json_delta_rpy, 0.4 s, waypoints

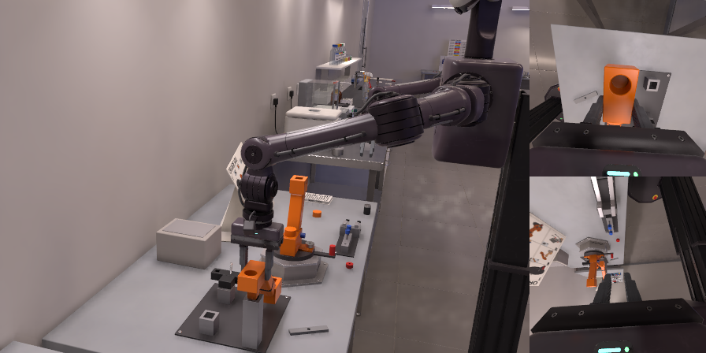R 374 -309 1097, -7 82 -57, -100 -9 0, 23. L 469 522 986, 0 0 -100, 100 9 0, 46. Base. Camera 98 1473 1525, 34 -90 -29, -93 -36 4

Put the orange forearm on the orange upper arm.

{"right": {"position": {"x": -0.2, "y": -0.1, "z": 0.0}}, "left": {"position": {"x": -21.4, "y": -60.7, "z": 101.9}, "rotation": {"roll": -0.2, "pitch": -0.1, "yaw": 0.0}, "grip": 0.33}, "base": {"forward": 0.1, "left": 0.0, "turn_left": 0.0}}
